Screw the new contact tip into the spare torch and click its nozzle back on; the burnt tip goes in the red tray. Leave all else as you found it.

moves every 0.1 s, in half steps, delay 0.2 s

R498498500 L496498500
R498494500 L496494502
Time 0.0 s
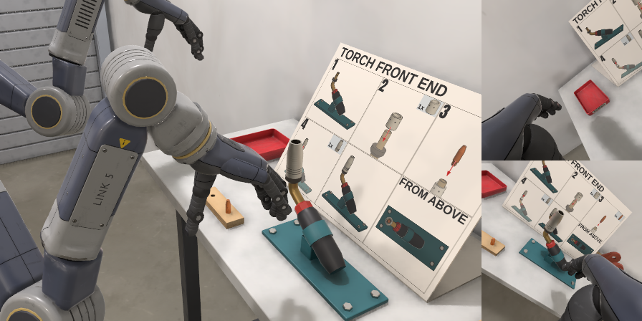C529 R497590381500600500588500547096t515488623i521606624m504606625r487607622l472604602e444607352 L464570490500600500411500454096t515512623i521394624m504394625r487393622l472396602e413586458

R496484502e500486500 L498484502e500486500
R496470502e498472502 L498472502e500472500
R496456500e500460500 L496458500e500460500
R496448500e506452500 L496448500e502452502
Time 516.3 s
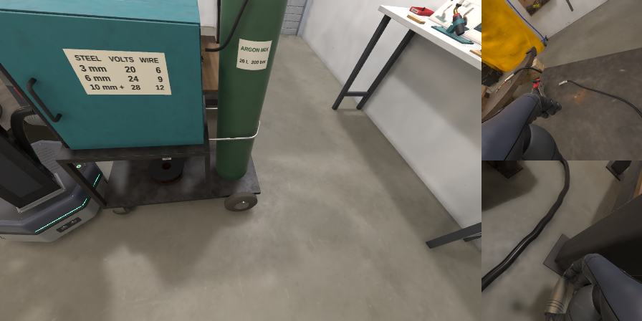C550 R302731509506592461486539591029t516517624i516578625m506545563r490543556l478542550e297665429 L153600433500600500558500418096t515512623i521394624m504394625r487393622l472396602e217590443

R502460499e498460501 L499460498e500460500
R500460500e500460500 L499462498e500462500
R499460498e500460500 L501462497e502462499
R499456498e500460500 L501458497e500460500
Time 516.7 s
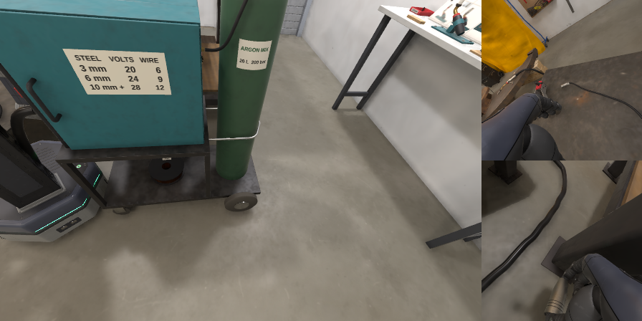C550 R302722509506592461486539591029t516517624i516578625m506545563r490543556l478542550e296656429 L153591433500600500558500418096t515512623i521394624m504394625r487393622l472396602e217581443

R500456500t499509499e500460500 L499458498e500460500
R500456500e498460501 L499458498e500458500
R500460500e498460501 L499460498e500460500
R500458500e500460500 L501460497e500460500
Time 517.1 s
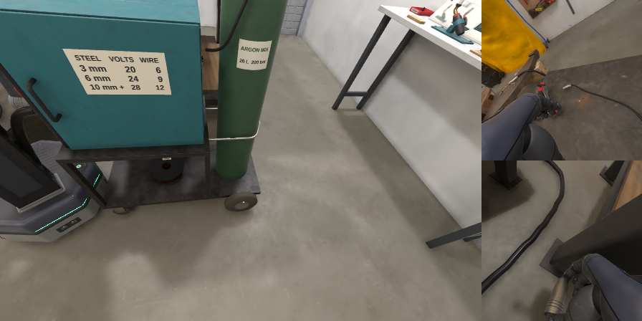C550 R302713509506592461486539591029t516517624i516578625m506545563r490543556l478542550e297647429 L153582433500600500558500418096t515512623i521394624m504394625r487393622l472396602e217573443

R499458498e500460500 L501458497e500460500
R501458497e500460500 L501458497e500460500
R502458499e498460501 L499460498e498462501
R500460500e498460501 L499462498e500462500
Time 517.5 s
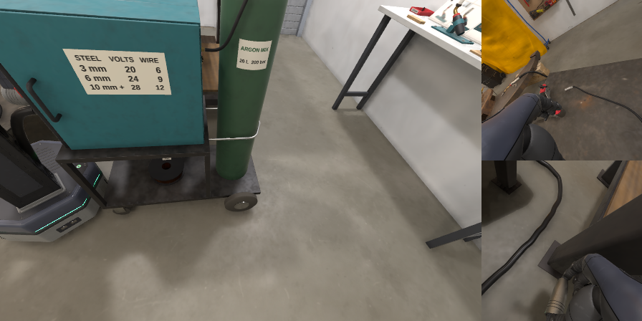C550 R302704509506592461486539591029t515517624i516578625m506545563r490543556l478542550e297638429 L153573433500600500558500418096t515512623i521394624m504394625r487393622l472396602e217564443

R499460498e500460500 L499460496e500460500
R499458498e500460500 L501460496e500460500
R500456500e500460500 L501458497e500460500
R500458500e498460501 L501460497e500460500
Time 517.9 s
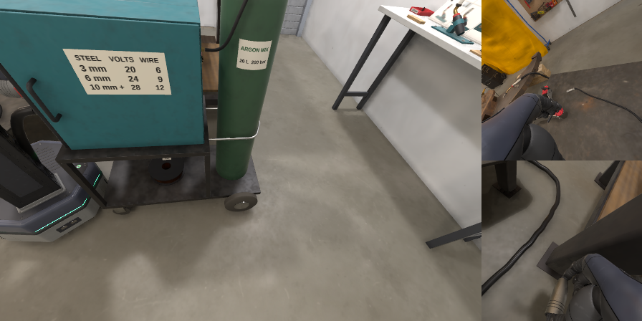C550 R302696509506592461486539591029t515517624i516578625m506545563r490543556l478542550e297629429 L153565433500600500558500418096t515512623i521394624m504394625r487393622l472396602e217555443

R499460498e498460501 L499460498e500460500
R501460497e500460500 L499460498e500462500
R499462498e500460500 L501464497e500464500
R500468500e499460503 L501470496e502466499
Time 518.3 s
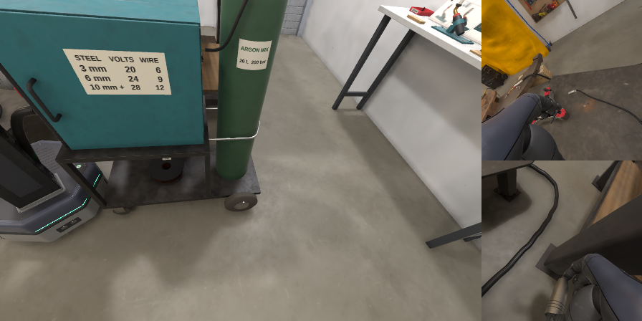C550 R302687509506592461486539591029t515517624i516578625m506545563r490543556l478542550e296620429 L153556433500600500558500418096t515512623i521394624m504394625r487393622l472396602e217546443

R500474500e497468503 L499476496e502472499
R499480498e498480501 L499482498e502482499
R499488498e500490500 L501488497
L501494497
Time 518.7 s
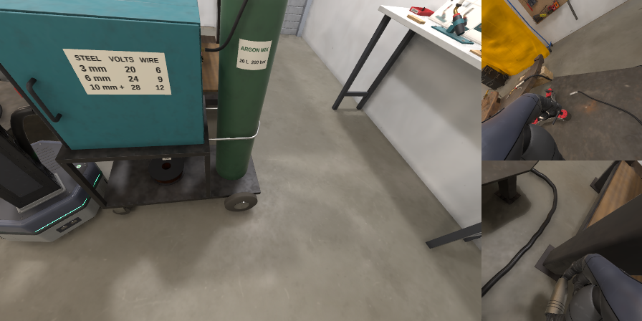C550 R302680509506592461486539591029t515517624i516578625m506545563r490543556l478542550e296612430 L153549432500600500558500418096t515512623i521394624m504394625r487393622l472396602e218539443

hold
hold
hold
B497503503
B491511512
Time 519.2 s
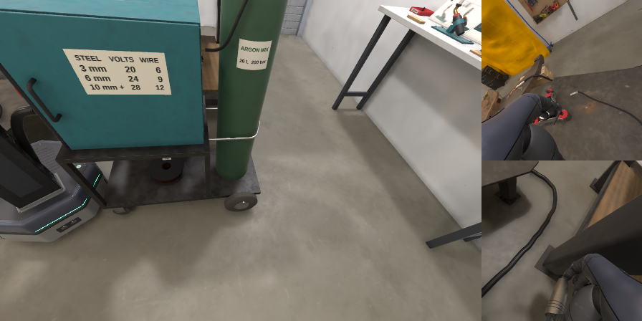C550 R302679509506592461486539591029t515517624i516578625m506545563r490543556l478542550e296611430 L153548433500600500558500418096t515512623i521394624m504394625r487393622l472396602e218537443

B482521524
B473530535
B466537544
B461541550
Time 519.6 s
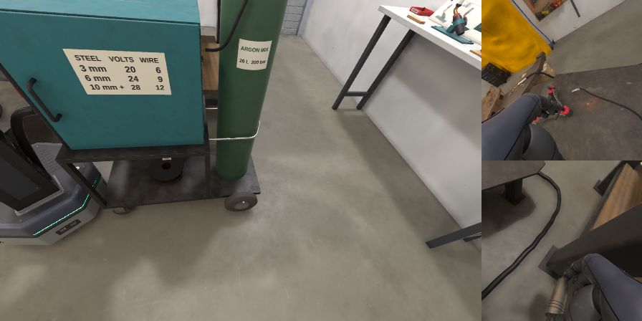C550 R297679505507592461483539590029t515517624i516578625m506545563r490543556l478542550e295611424 L151548424500600499561500421096t515512623i521394624m504394625r487393622l472396602e215537435

R502498499 B459543553
B459544553
Rt501509499 B461542550
B466537544
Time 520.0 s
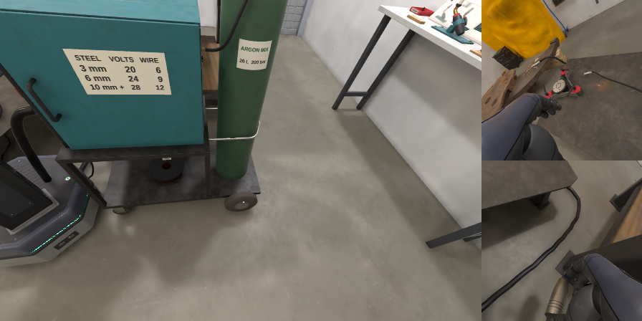C550 R280679484513592463470539587029t515517624i516578625m506545563r490543556l478542550e289611404 L148548381500600500572500430096t515512623i521394624m504394625r487393622l472396602e209537404

B473530536
B481521526
B490511514
B496504504
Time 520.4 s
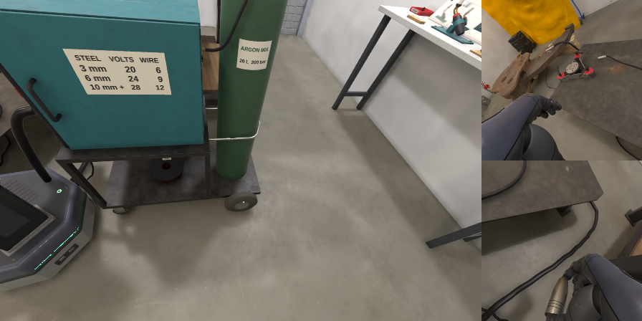C550 R268678464517592465459539583029t515517624i516578625m506545563r490543556l478542550e287611385 L150548345500600501580500440096t515512623i521394624m504394625r487393622l472396602e208537373

B497505500
B494511500
B489519501
B485525501
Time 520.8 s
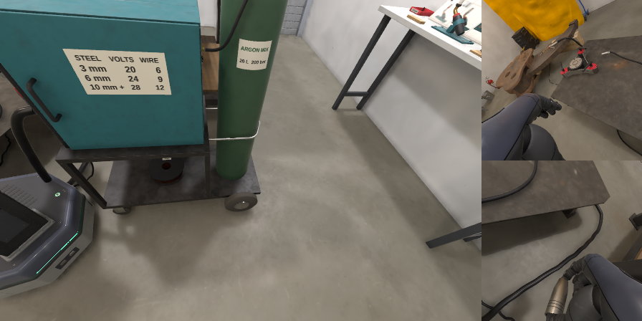C550 R265679458519592465456539581029t515517624i516578625m506545563r490543556l478542550e287611381 L151548336500600500582500443096t515512623i521394624m504394625r487393622l472396602e208537367

B482531502
B479536502
B476540502
B474545503
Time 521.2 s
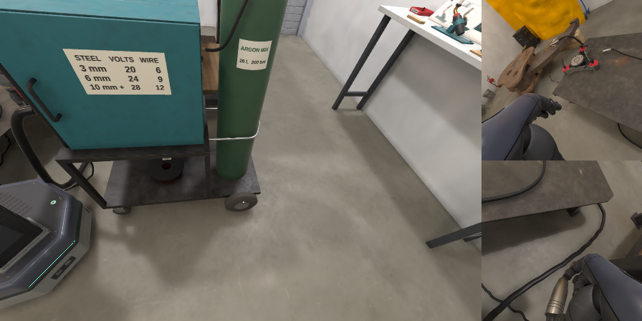C550 R266679448518592466456539581029t515517624i516578625m506545563r490543556l478542550e288611369 L152548325500600500582500443096t515512623i521394624m504394625r487393622l472396602e209537355

B472549503
B469552503
B467555503
B466558504
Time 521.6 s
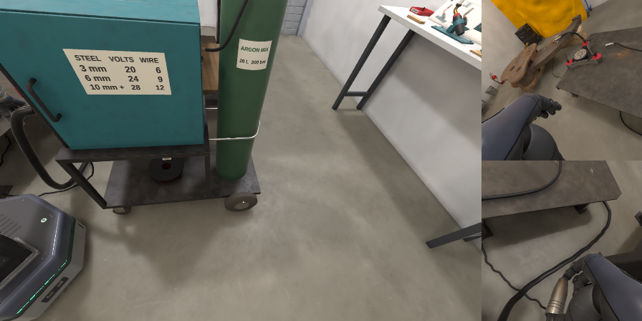C550 R267679423519592466455539580029t515517624i516578625m506545563r490543556l478542550e290611346 L155548299500600500583500444096t515512623i521394624m504394625r487393622l472396602e211537332

B465560504
B464561504
B464561504
B464561504
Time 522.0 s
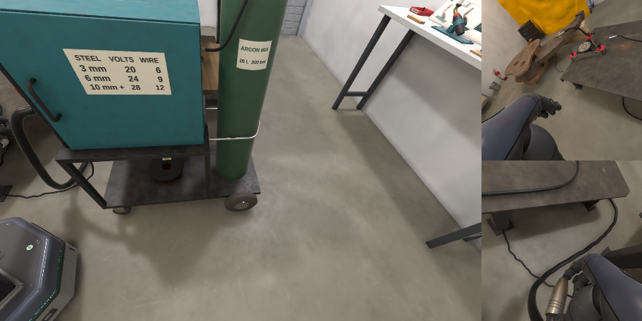C550 R269679398519592466454539580029t515517624i516578625m506545563r490543556l478542550e293611317 L157548273500600500583500445096t515512623i521394624m504394625r487393622l472396602e214537302

B464560503
B465559503
B467557504
B469554504
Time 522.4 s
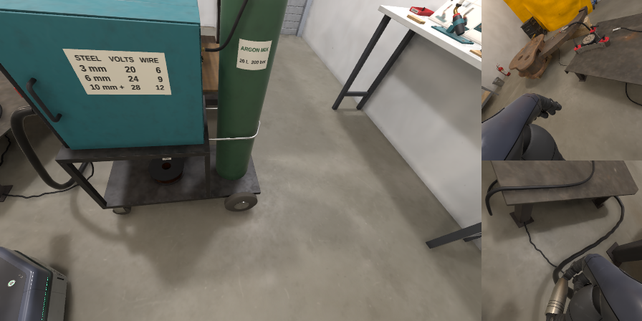C550 R271679366520592466454539579029t515517624i516578625m506545563r490543556l478542550e296611287 L161548240500600500584500446096t515512623i521394624m504394625r487393622l472396602e218537270

B471550503
B473546502
B475542502
B478537503
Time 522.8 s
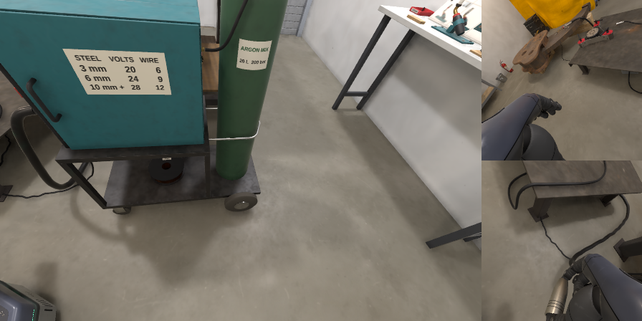C550 R274679335520592467453539579029t515517624i516578625m506545563r490543556l478542550e299611259 L165548207500600500585500447096t515512623i521394624m504394625r487393622l472396602e221537242

B481532503
B484526502
B488521501
B492515500
